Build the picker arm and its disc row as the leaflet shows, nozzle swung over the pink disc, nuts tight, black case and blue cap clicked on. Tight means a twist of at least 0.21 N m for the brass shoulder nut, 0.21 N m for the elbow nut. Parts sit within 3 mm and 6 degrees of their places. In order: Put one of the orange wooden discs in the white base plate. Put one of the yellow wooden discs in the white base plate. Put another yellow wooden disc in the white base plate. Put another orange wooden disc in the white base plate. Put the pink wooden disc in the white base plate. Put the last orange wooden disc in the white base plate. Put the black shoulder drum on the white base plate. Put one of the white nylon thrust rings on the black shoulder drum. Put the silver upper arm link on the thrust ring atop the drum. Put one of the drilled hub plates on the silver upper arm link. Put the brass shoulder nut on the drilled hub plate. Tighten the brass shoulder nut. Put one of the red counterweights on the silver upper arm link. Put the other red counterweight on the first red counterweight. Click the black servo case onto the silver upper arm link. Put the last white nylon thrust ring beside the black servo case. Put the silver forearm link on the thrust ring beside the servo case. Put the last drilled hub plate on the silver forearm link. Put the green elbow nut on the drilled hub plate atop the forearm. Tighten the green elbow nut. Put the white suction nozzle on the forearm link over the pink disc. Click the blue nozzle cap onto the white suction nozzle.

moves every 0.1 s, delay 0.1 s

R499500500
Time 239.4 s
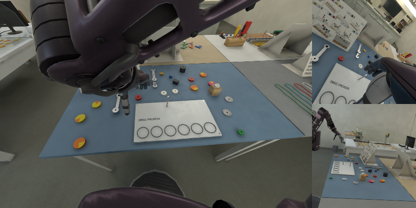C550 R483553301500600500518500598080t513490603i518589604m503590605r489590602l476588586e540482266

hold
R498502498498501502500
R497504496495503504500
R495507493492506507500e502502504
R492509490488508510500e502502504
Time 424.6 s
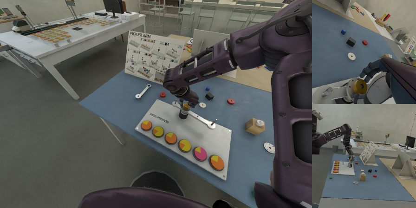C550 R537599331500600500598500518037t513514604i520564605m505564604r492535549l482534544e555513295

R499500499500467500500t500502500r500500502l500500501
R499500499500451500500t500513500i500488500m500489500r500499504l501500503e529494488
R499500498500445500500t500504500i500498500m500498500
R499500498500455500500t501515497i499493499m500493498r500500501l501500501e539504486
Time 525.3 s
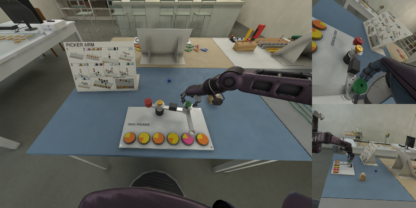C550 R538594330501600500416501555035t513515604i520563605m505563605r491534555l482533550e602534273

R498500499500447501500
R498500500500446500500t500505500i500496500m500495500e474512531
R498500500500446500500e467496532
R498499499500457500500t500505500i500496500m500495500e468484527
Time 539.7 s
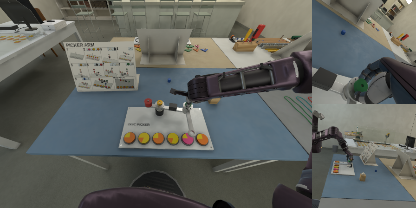C550 R538595330499600500542501591022t512522604i520557605m505557605r491535547l482535543e581518287

R500499500500555499500e441480514
R500499500500555499500e453494512
R500499499499554500500t504515496i499494499m499493498r500501499e458499510
R499499499499538500500t502507498i500498499m500497499e469499506
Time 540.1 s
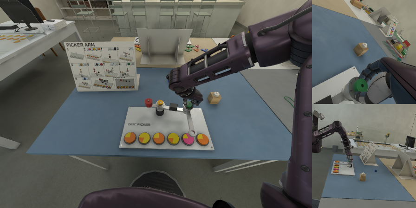C550 R539595330500600501596500527022t512522604i520557605m505557605r491535547l482535543e558508292

R498498500500518499500t499500500i500501500m500501500r500499500
Rt500497500i500503500m501503500r500499501
R499500499499499500500t500496500i500505500m500505500
R499500499499483500500t501495500i500505500m500505500r500500502l500498502
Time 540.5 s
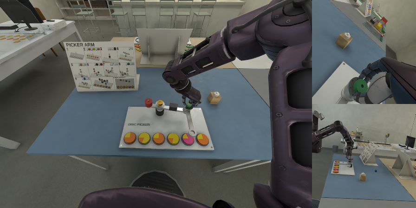C550 R538594330501600501600500493026t511520604i520558605m505559605r491535547l482535543e549508294

R499500499499463500500r500499505l500498505
R499499498500450500500t501498500m500501500r500499504l500499503e528492488
R499500498500446500500l500500502e545501488
R499500499500446501500r500500502l500500501
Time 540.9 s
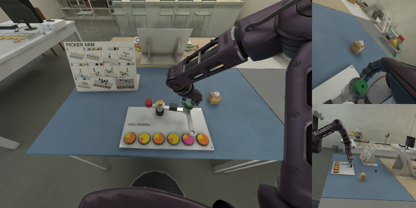C550 R539595330501600500596500527035t512516604i520563605m505563605r492534551l482533546e555505291

R499500499500447501500e557514484
R498499499500447500500r500500502l501500501e569530481
R499500499500447500500r500500502l501500501e572545477
R501500500500446500500l500500501e564546471
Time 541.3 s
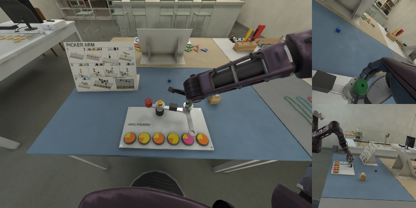C550 R538595330500600499542501591035t513515604i520563605m505563605r492534553l482533547e578511285

R501500500501446500500l500500501e549536470
R500500500501451501500r500500501l500500501
R499500500500456501500l500500501
R500500501500460500500l500500501
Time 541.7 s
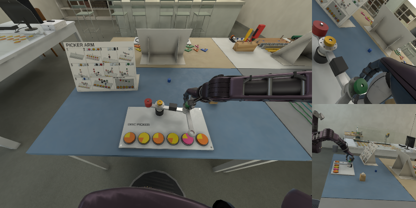C550 R538595330501600500470500595035t513515604i520563605m505563605r492534555l482533549e597525275

R500499502500463500500e508511495
R500499501500464501500
R500500500500462501500
R499500500500457500500
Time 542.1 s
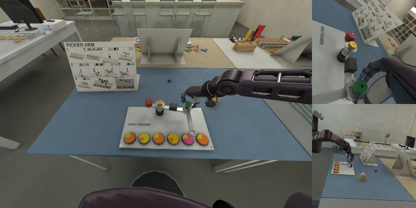C550 R538595330501600500430501571035t513515604i520563605m505563605r492534555l482533549e601529272

R498500500500451500500
R498500500500447500500
R498500499500445500500t500505500i500496500m500495500e478517529
R498499499500445500500e471508532
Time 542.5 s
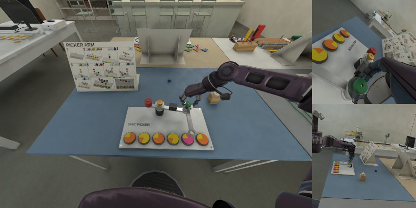C550 R538595330501600500400501507035t513515604i520563605m505563605r492534555l482533550e599540279

R498499499500449500500i500496500m500495500e466492531
R499500499500467500500t500504500i500496500m500495500e474485521
R499499500500487499500t500499500i500496500m500496500
Ri500496500
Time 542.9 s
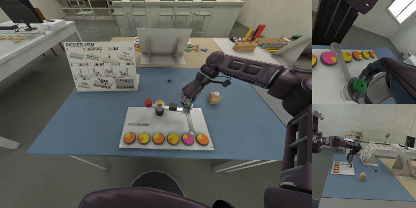C550 R538595330499600500417499444025t513520604i520558605m505557605r492534555l482533550e588540289

R500500499t500505499i499499500m500498499
Rt501512498i499496499m500495498r500500498l501500499
R500500499500511499500t501518495i499493498m500491496l501500498
R500500499501532499500t501517495i499491497r500500497
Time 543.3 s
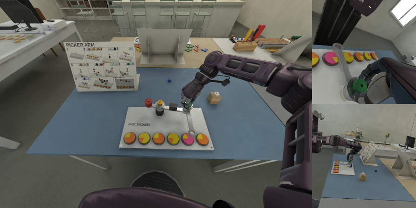C550 R538595330500600500418500443023t513521604i520557605m505556606r492534555l482533549e587539290

R499500499501548500500t502517495i499491497m499490496l501500498e528490472
R499499499500553500500r500500498l500500498
R499499499500554500500t504517495r500500498
R499499500501554500500r500500498l500500498e511468475
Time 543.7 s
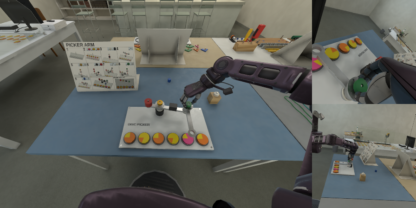C550 R538595330501600500400501495021t511522604i520556605m505556605r492534552l483533547e596535281

R499499499501548501500
R498499499501536501500m500491497r500500498l500501498
R498499499500525501500
R499499499500522500500e479466500
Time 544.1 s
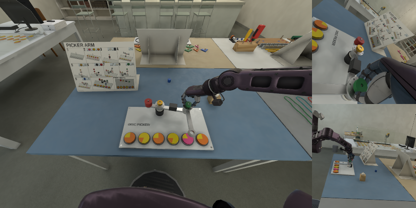C550 R538595330500600500415500553021t512522604i520556605m505555605r492533550l482533545e597522274

R499499499500521499500t504517495r500501498l500501499e484476500
R498500498500522499500e496494499
R498500498500527500500e512515498
R498500499500531501500e518529500
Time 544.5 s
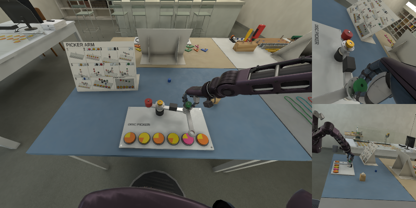C550 R538595330501600500438501579021t511522604i520556605m505555605r492534548l482535543e591512274

R498499500501534500500e516534505
R498499500501541500500t505517495i498491498r500501499e505530513
R498499500500549500500
R498499500500554500500e471498529
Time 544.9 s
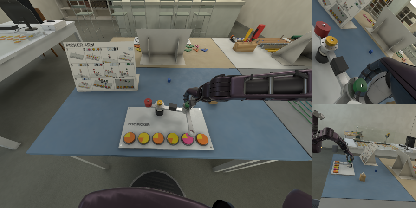C550 R538595330500600500482500598021t512522604i520556605m505555605r492535547l482535543e596524276

R497500500500555499500e453479532
R497500500500555499500e440464528
R498500500500555499500e431459522
R498499500500555499500e431465515
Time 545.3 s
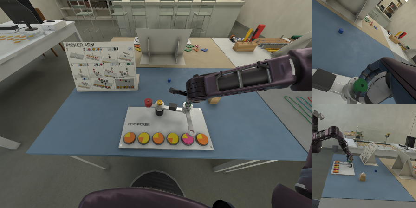C550 R538595330499600500554501584021t511522604i520556605m505555605r492535547l482535543e579517287

R499499500500555499500e444484514
R499499500500555499500e455496512
R499500500499552500500t504513497i499493499m500493498r500501500e459499509
R498499500499534500500t501505499i500498499m500498499r500501500
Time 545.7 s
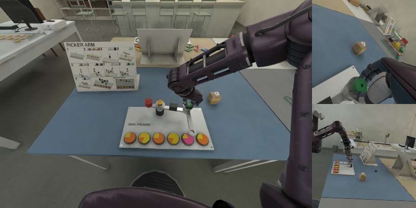C550 R539595330500600501597500523021t512522604i520556605m505554605r492535547l482535543e557509293

R498498500t500499500i500502500m500502500r500499500
R499499500500503500500t500497500i500503500m500503500r500499500
R499500500500497500500t501495500i500505500m500505500
R498500500500479500500t502495500i500505500m500507500r500500503l500500501e501492495
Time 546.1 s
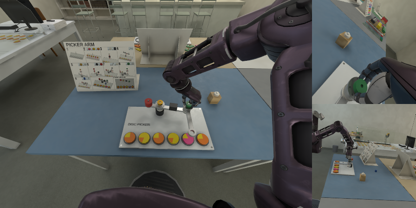C550 R538594330500600501600500493025t511519604i520558605m505557606r492535547l482535543e550508294

R499500499499460500500r500499503l500498504
R499499498499449500500t501499500m501503500r500499506l500499503e530493489
R499500498500447500500m501500500e547504489
R499500499501446500500r500500502l501499503
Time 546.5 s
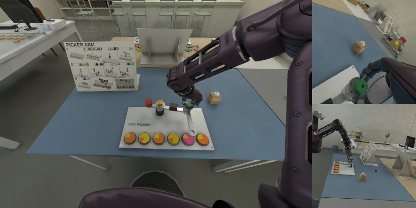C550 R539595330500600500595500530035t512515604i520563605m505563606r492534550l482534545e556505291

R499500499500447500500r500500502e559517483
R498499499500447500500e571534480
R499500500500447501500l500500501e573547476
R501500500500447501500r500500501l500500501e562545471
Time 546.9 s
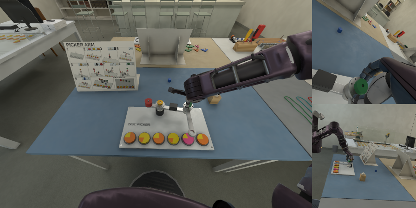C550 R538595330500600499540500592035t513515604i520563605m506563606r492534554l482532549e579512285

R501500500501448500500
R500500500501452500500
R499500499500455500500
R499499500499459501500e507499490
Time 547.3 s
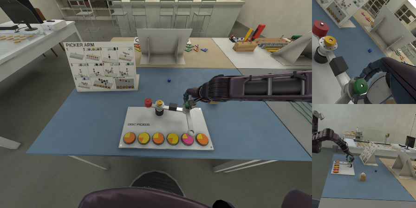C550 R538595330501600500469500595035t513516604i520563605m506563606r492534555l482532550e597524275

R500499502500464501500e509512495
R500499502500466501500e512530499
R499500501500463500500e512542502
R499500499500455500500
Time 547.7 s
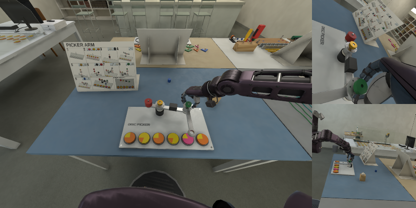C550 R538595330501600500425501566035t513516604i520563605m506563606r492534555l482532550e601529273

R499500499500449500500t500505500i500495500m500494500
R498499500500446501500
R498500500500454501500i500495500m500494500
R498500499500473501500t500504500i500495500m500495499
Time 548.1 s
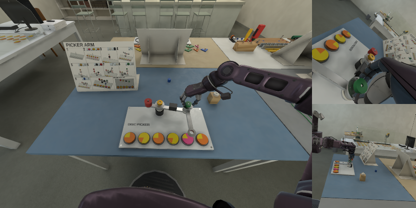C550 R538595330500600500400500505027t513519604i520559605m506559606r492534555l482532550e599543279

Ri501500500m500499499
Rt500505499i500498499m500497499
R499500499501500499500t501512497i499495498m500494498r499500498l500501498
R499500499t502517495i498491498m500490497l501500498
